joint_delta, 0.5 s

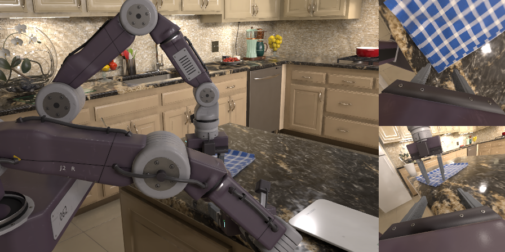R joints -6 90 46 74 85 -136, 483 107 33, -23 94 -26, 97 24 0, 88. L joints 7 39 109 -2 31 93, 428 240 33, 0 2 -100, 99 15 1, 62. Torso joints 739. Camera 409 -694 480, -3 96 -28, 100 2 -3

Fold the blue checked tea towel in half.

R500500501500500500500 L498503510519492500500
